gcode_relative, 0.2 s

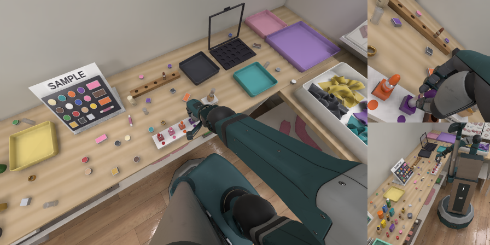R 148 372 86, 0 2 -100, 27 96 2, 6, tips 15 37 124, 21 58 125, 4 58 126. Base. Head 52 69. Camera -25 217 606, 23 28 -93, 78 -62 0

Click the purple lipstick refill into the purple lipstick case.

G91 G1 X-0.3 Y0.6 Z-2.4 A0.0 B0.0 C0.0 S0.0
